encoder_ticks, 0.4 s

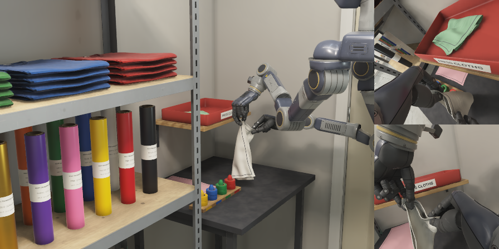R joints 14 -11 -22 107 7 -18 43, 515 -84 1006, 61 61 -50, 79 -51 34, 0, tips 16 37 126, 26 47 125, 5 47 125, -10 40 59, -21 39 54. L joints -37 57 -5 59 -37 -115 77, 541 -22 1051, -3 2 -100, -58 -82 0, 0, tips 15 -39 125, 23 -50 126, 8 -51 126, -10 -43 56, -22 -42 51. Torso joints 675. Base. Camera -461 1658 1490, 59 -77 -22, -79 -61 -2
2206,1918,1795,3267,2124,1845,2538,0,16,37,126,26,47,125,5,47,125,-10,40,59,-21,39,54,1623,2694,1996,2715,1625,736,2930,0,15,-39,125,23,-50,126,8,-51,126,-10,-43,56,-22,-42,51,675,0,0,2048

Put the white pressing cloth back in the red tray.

2164,1931,1851,3290,2215,1799,2453,0,17,63,115,20,37,121,5,37,119,-11,41,57,-21,41,51,1633,2648,1982,2808,1636,762,2875,0,18,-64,114,20,-38,120,5,-40,119,-11,-42,56,-22,-42,51,675,0,0,2048
